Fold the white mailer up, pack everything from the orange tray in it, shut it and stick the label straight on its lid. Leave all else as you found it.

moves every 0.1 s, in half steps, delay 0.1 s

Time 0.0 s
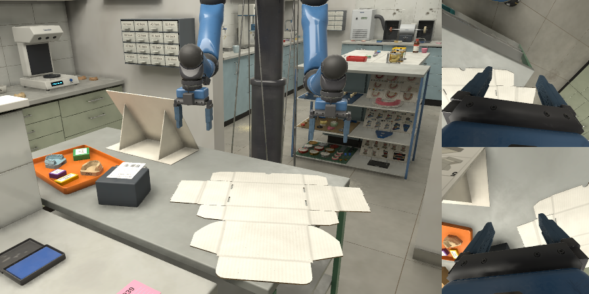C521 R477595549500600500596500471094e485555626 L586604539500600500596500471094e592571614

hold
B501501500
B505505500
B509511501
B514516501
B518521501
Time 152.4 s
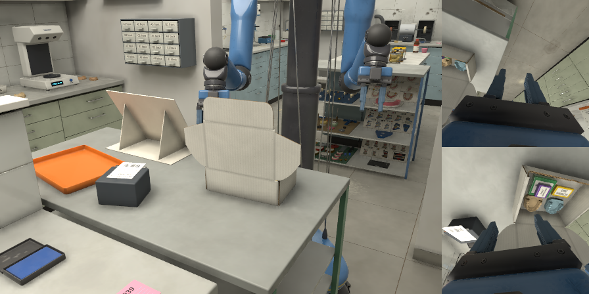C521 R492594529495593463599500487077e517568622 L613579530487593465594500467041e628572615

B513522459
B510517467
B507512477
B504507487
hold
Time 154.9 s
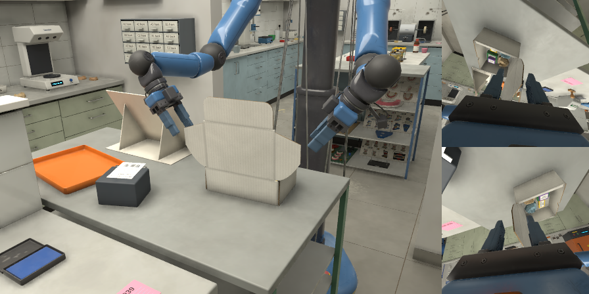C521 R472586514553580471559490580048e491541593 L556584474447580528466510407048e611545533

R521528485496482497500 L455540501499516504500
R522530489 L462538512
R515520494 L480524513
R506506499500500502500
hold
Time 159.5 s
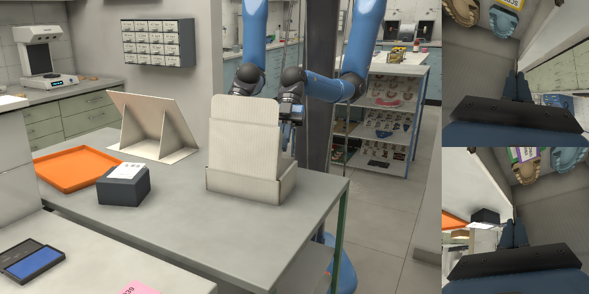C521 R498594518458570442580499440006e532570628 L541595496477571433595501468006e615570583

R510520524478496513500 L511518520476504512500
R509520522477494515500 L509518518476506510500
R505522517477494515500 L510518514474508510500
R502522514477492517500 L508518511474508510500
R502522514477492517500 L509520509472508510500
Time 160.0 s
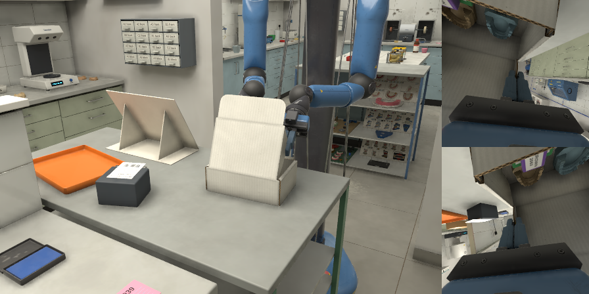C521 R500599523453549426583496445006e534572645 L544600500465549420593504462006e628572593

R502524514477492517500 L509520509472508510500
R501524516477494519500 L511520510472506508500
R502522514479494517500 L509518507476506508500
R502518510482494513500 L505516505479504507500
R505518509484496512500 L503514505481504505500
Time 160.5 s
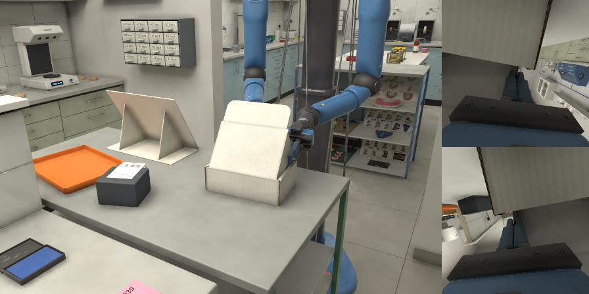C521 R500605527453524415587499452006e535571654 L546605503456524413589501455006e635571598

R505512505491498507500 L502510502
R504506503
L500500500500500500500
hold
hold
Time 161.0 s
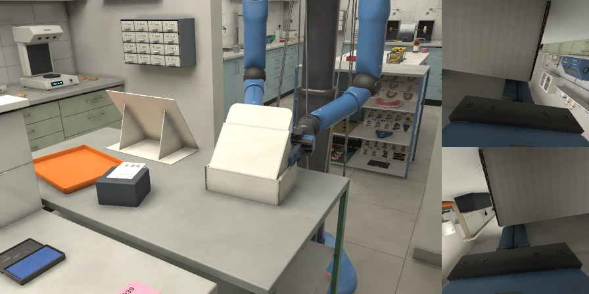C521 R501607528453517413588500453006e535571654 L547607503455517413589500454006e635571598

R500500500500500500500
hold
hold
hold
R500500500500500500538
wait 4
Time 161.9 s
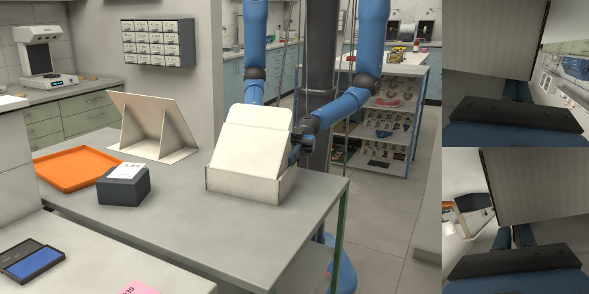C521 R501607528453517413588499453029e535571654 L547607503455518413589500454006e635571599

hold
hold
R509496518
R524492542502498500500
R535480562506496503500
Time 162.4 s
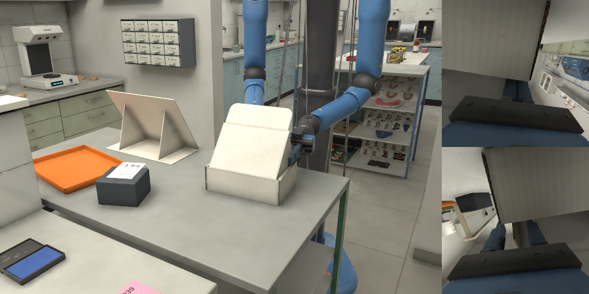C521 R503606531454517413588500453044e535571656 L547607503454518413589500454006e635571599

R539462573509494505500
R531454558515490508500
R516454527519486509500
R509454509520486511500
R507454505520484511500
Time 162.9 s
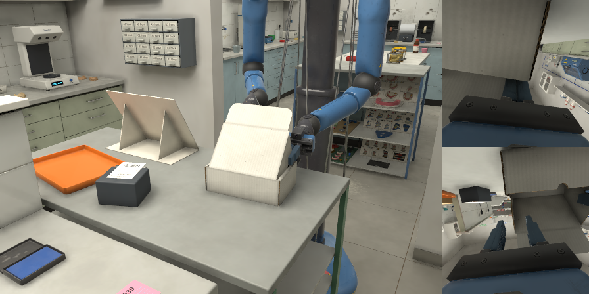C521 R510596544460526412592511462044e535567674 L547607503455518413589500454006e635571598

R507452507522484512500
R509446509526482514500
R510442512528478515500
R511438510530476515500
R509430505538474518500
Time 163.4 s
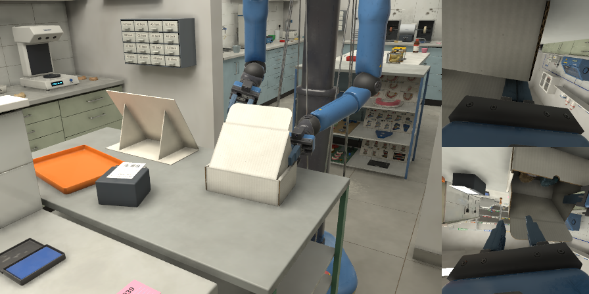C521 R512581547471543415594529483044e538566676 L547607503455518413589500454006e635571599

R510422502543468523500
R513428492547464526500
R513440480548464528500
R508458463546464529500
R504476446544462529500
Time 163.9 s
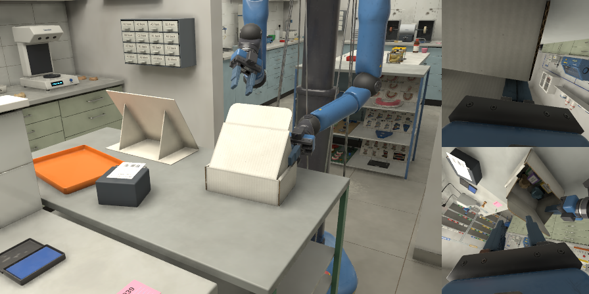C521 R516562545483570431583548528044e535571651 L547607503455518413589500454006e635571599

R497502427542462531500
R494522410540462531500
R497534404536464530500
R502538409530468527500
R510540449519478519500
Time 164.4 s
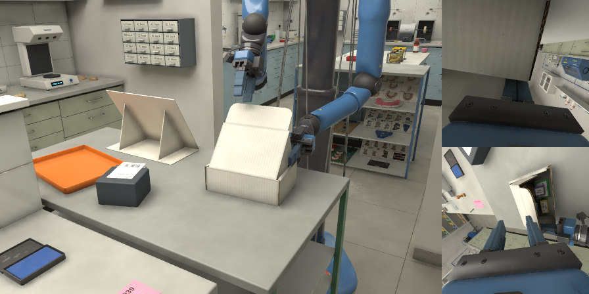C521 R516566523480587455550549572044e532566614 L547607503454518413589500454006e635571599

R515540496507490509500
R517536523
R514528528 L500500502
R510528524500500500500
R509534518
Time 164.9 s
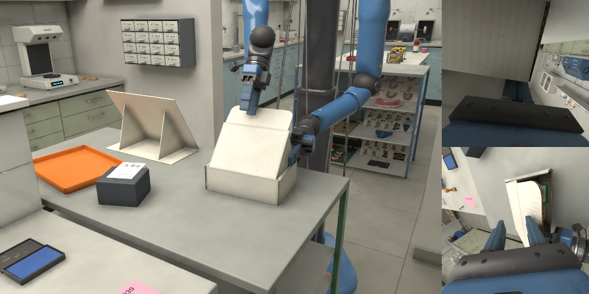C521 R519575523478588458541548578043e534566614 L547607503454517413588500453006e635571599

R506540511
R501542504
R496542497
R493540493
R493528493
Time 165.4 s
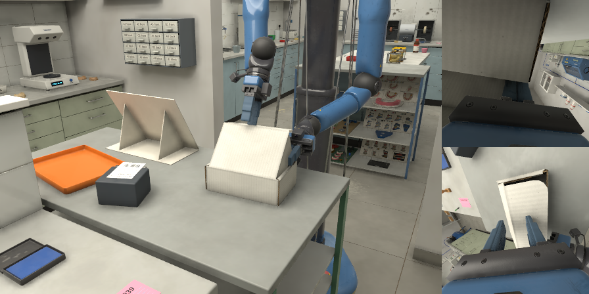C521 R520585524478588458541547578043e534568620 L547607503454517413588500453006e635571599

hold
hold
R498508502 L500500500500500500500
hold
hold
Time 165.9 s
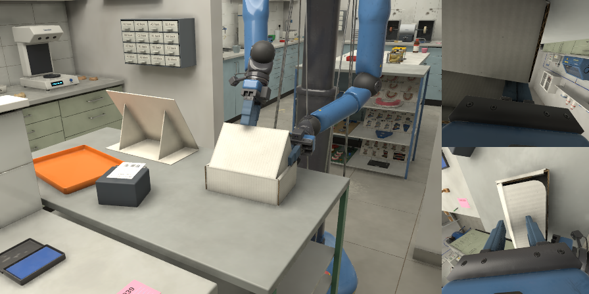C521 R520586523478588458541547578043e534568620 L547607503454516413588500453006e635571599

hold
L500500500500500500515
L500500500500500500511
hold
hold
L500502500502498498500
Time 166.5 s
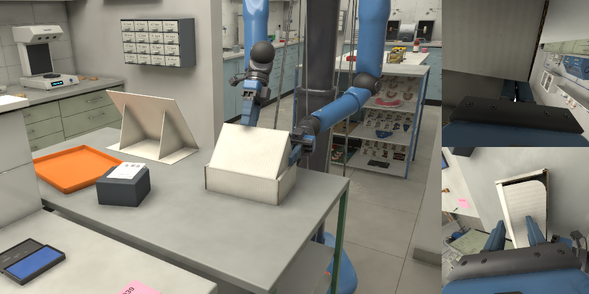C521 R520587524478588459541547578044e534568620 L547607503453516413588500453017e635571599

L509498518
L523492544
L539488563504500499500
R498502498 L550480571509500495500
L550482544513500492500
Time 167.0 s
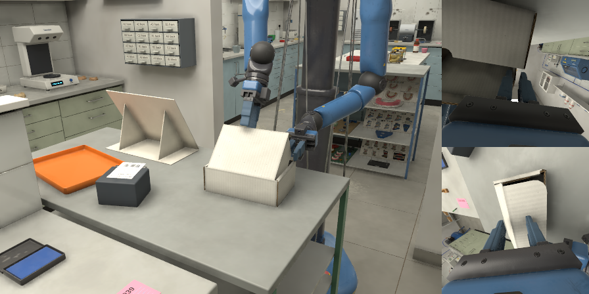C521 R519587524478589459541547578044e534568620 L551605512454519413589500454017e643570603

L545490499520500489500
L537494471522500487500
L526494466522502489500
L516496464524504492500
L510496461524506492500
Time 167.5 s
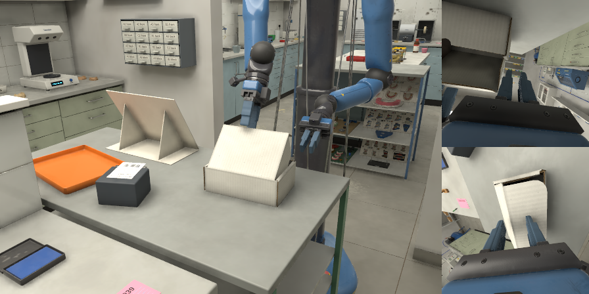C521 R519587524478589459541547578044e534568620 L563602513457538418588500453017e649568611

L501498454526510492500
L490500446530514492500
L479504442531516493500
L469506442531520495500
L465504442531520495500
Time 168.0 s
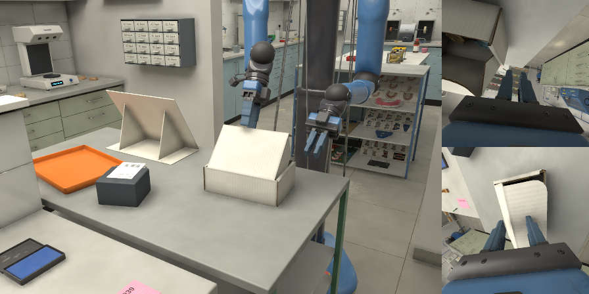C521 R519587524478588459541547578044e534568620 L562602499453560436583507445017e635571603

L465502442531520495500
L465500440531520495500
L467498438531520495500
L463504440531518497500
L454512444531518497500
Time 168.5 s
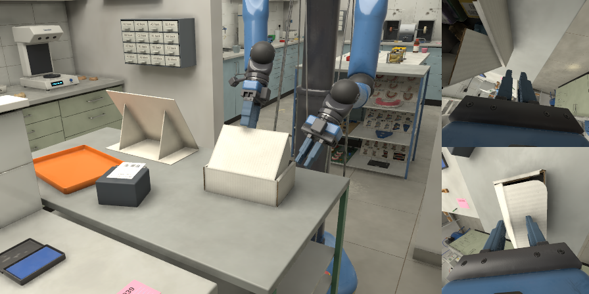C521 R519587524478589459541546579044e534568620 L553602483446577467572522434017e619568574

L446522459531518495500
L437530474527518496500
L435536490523514496500
L439534501519510497500
L443532505516510499500
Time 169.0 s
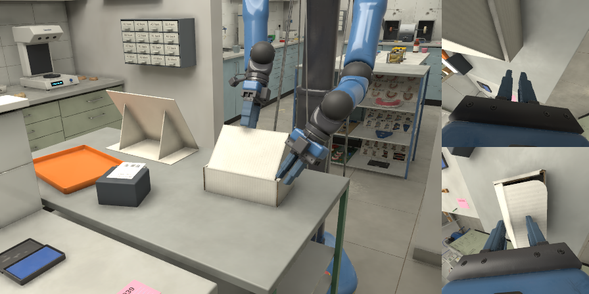C521 R519587523478589459541546579044e534568620 L537609473446584498562538431017e605553546

L457530518514508498500
L476524535510506498500
L491518533506504499500
L498508516
hold
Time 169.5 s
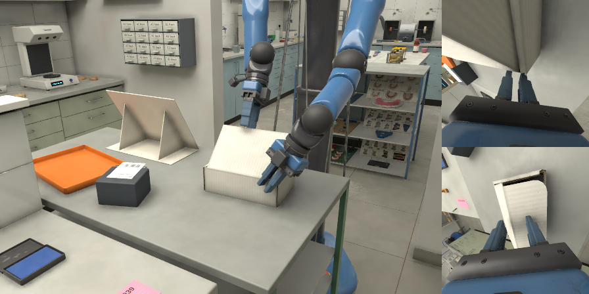C521 R519587523478589459541546579044e534568620 L527616479447584512557545432017e597544539

hold
hold
hold
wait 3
R499514496500500500500
R497528493500500498500
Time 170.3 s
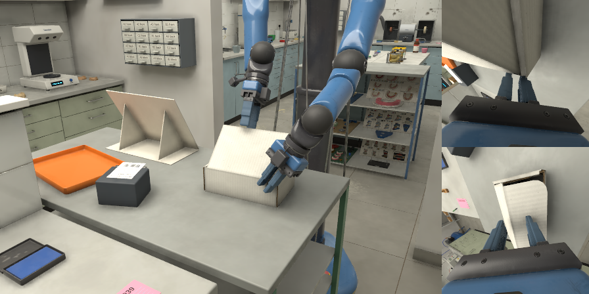C521 R519587523478589459541547579044e534568620 L527616479447584512557546432017e597545539

R495536493 L500502500
R493538493500502500500
R493536493
R493532491
R493522493500500500500
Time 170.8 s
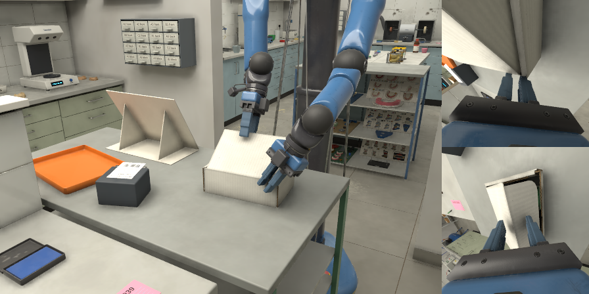C521 R519596523479589460541545579044e534568622 L527616479447584511557546432017e597544539

hold
hold
hold
R495506493496500501500
R493510491493496503500
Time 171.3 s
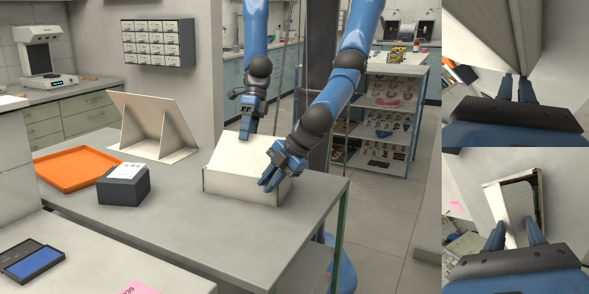C521 R518598522479589460541545579044e534568622 L527616479447584512557546432017e597544539

R495512491491496505500 L500502502
R495512493493498503500
R497510495496498501497
R497506495498500502509
hold
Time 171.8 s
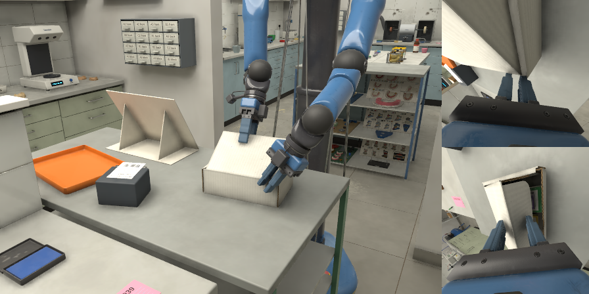C521 R518600521479587455537550578044e534569624 L527616479447584511557546432017e597545539

hold
hold
hold
hold
R498512502496500501500
R499522506491498503500
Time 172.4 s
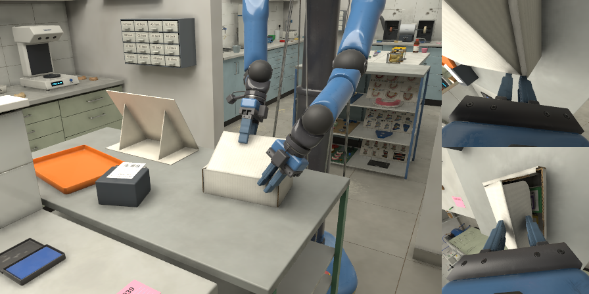C521 R518600521478587455537550578044e534569624 L527616479447584512557546432017e597545539

R499526508493498503500
R499524508496500501500
R499518506
hold
hold
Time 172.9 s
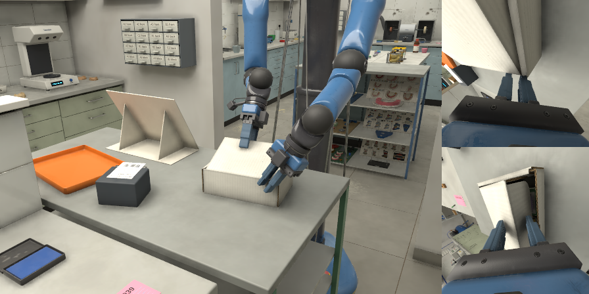C521 R518605523477584450535554576044e534570630 L527616479447584512557546432017e597545539

hold
R502504512511500496523
R506504525522502489500
R508504526524502488500
R509506520524500488500
R508510515524500490500
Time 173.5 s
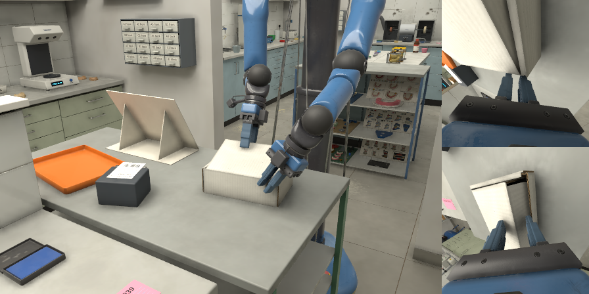C521 R519605527482590461538543582045e534570627 L527617479447584512557546432017e597545539

R505514509519500493500
R503520509515500492500
R504524511513500494500
R503526509509500495500
R503524507507500497500
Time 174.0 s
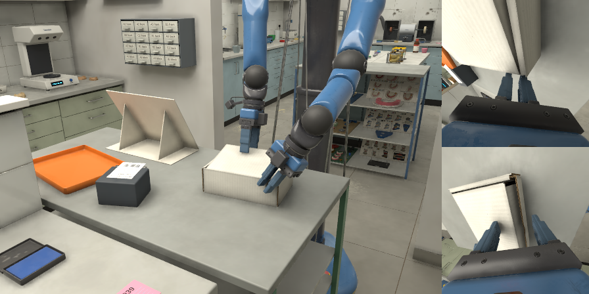C521 R521610530489597477541526588068e533568622 L527617479447584512557546432017e597545539

R502520502
R500518502
R500510500
hold
R500502500
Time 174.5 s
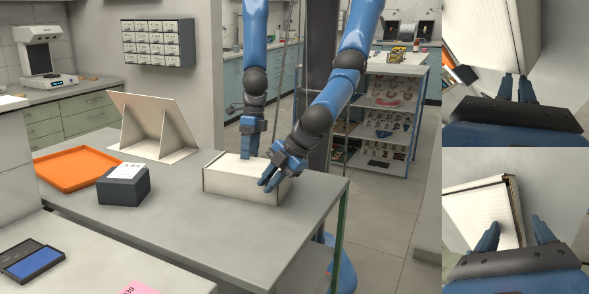C521 R521615531490597479541523588067e533568621 L527616479447584512557546432017e597545539

hold
R500494500500502500476 L500496498500500498483
R496458499496506497500 L499470494
R488422496492514497500 L496442489500504500500
R473426494483534493500 L495438495496512501500
R457450491473550490500 L493444505490520500500
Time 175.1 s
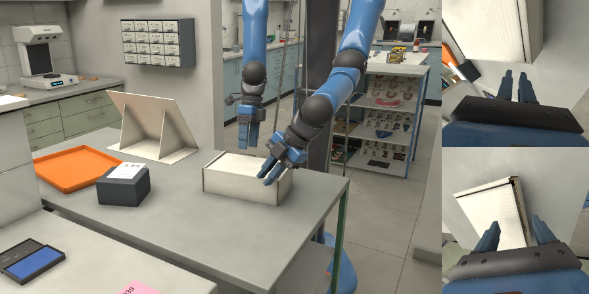C521 R519604530490596476549526583062e532568621 L527608477448584513556545430012e597545539

R448472494469558489500 L494458515486528500500
R448486496469558489500 L493466519484536499500
R448492496469558491500 L495476521482538499500
R446494496471558491500 L494482523482538499500
R448494496469558489500 L496488526482540499500
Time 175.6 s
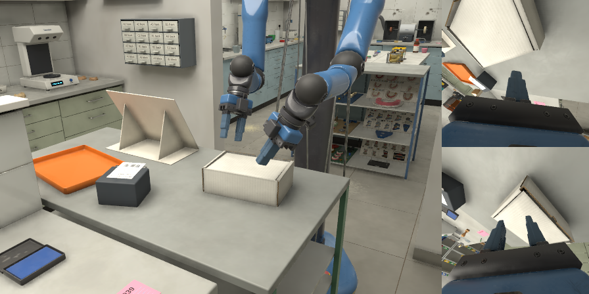C521 R505598528481588457586536535043e531570628 L525598482452587515531532411000e596546541

R450494498469558489500 L498492526482540499500
R449492500469558489500 L498496526482540497500
R447494500467558489500 L496494526482540499500
R447496500465556488500 L498494526482538499500
R447500502466554487500 L498498528482538499500
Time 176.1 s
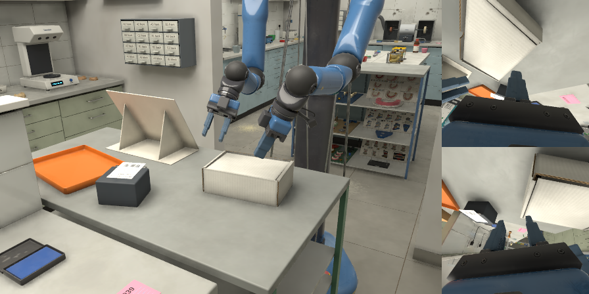C521 R490597528463576447593527474043e531571633 L524596489459590516495515401000e594548544

R447500502466554487500 L498498528482540499500
R447500502464554486500 L498496526482540499500
R445502502460552484500 L498494528482540499500
R444504505458550483500 L498494528482538499500
R444504505458548483500 L496494528482538499500
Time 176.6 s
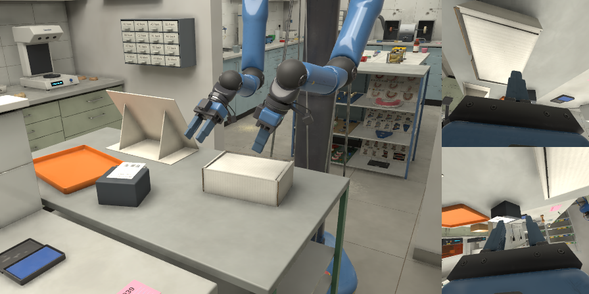C521 R475597528445564446568496427043e531571635 L524595497466593514458498409000e594551550

R446508506456546483500 L498494526480540499500
R449508502452544482500 L498494526482540499500
R451510500450540482500 L498496526482538499500
R449510500448538484500 L498496524482538499500
R451514500446536485500 L498496524482540499500
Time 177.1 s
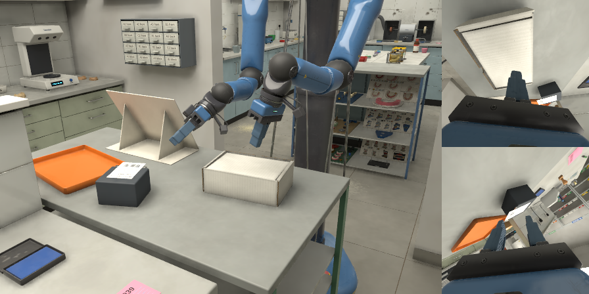C521 R460600529432550446530451418043e530571635 L523594504471595508428484433000e593554556

R449516502444534485500 L498494524482540499500
R447518504444532483500 L498494526482538499500
R444524497450530486500 L499494522482536499500
R441530491455528487500 L499494522482536497500
R446532483469520491500 L497494520482538497500
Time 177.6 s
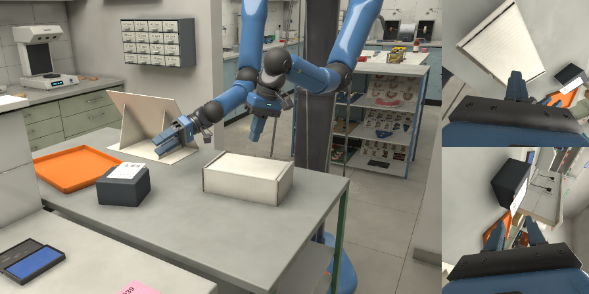C521 R445605528421533448499415448043e527570630 L522592511474596502409476467000e594557561

R457532479485510496500 L497496520484538499500
R476520484 L500498514488524500500
R493506495
L501498504500502500500
hold
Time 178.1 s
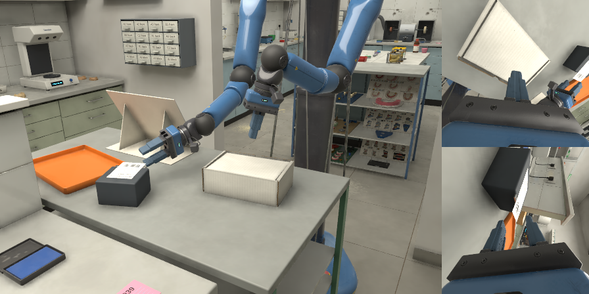C521 R437611525419530450493410458043e521567621 L522592514474597497404474491000e595559565

hold
hold
R487500492
R474498484498500500500
R471498479
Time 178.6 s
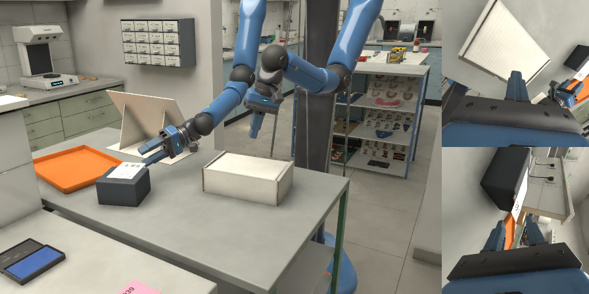C521 R436611524419530450493410458043e520567620 L522592514474597497404474491000e595559565

R471500481
R476500484
R481498489
R491498495
hold
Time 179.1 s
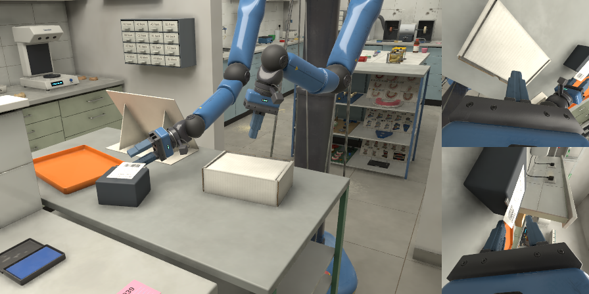C521 R429610519419530450493409459043e515563613 L522592514474597497404474491000e595559565

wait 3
R500500502500500500460
R500500502500500500460
R500500500500500500460
R500498500500500500461
R500498500
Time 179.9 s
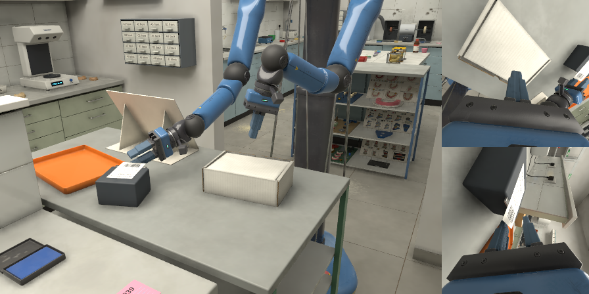C521 R429611519419530450492409459025e514563612 L522592514474597497404474491000e595559565

hold
hold
hold
hold
hold
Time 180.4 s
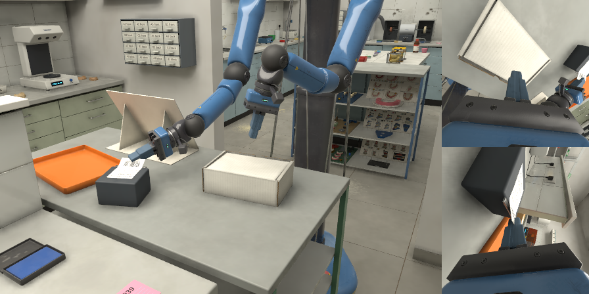C521 R429610519419530449493409459000e514563612 L522592514474597497404474491000e595559565

R500490500
R500476500
R502458500
R504446503
R512430498502494500500
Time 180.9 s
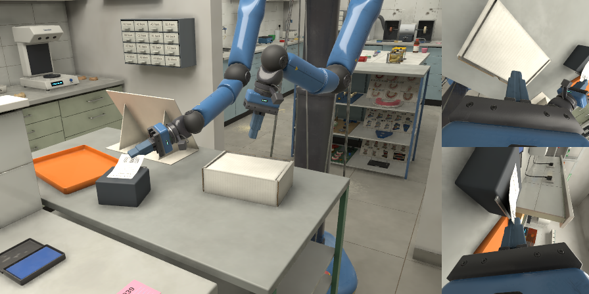C521 R429606519419530450492409458000e516564614 L522592514474597497404474491000e595559565

R523422494504488501500
R544436493506478501500
R564456492508468501500
R572466491510462502500
R574470493508460501500
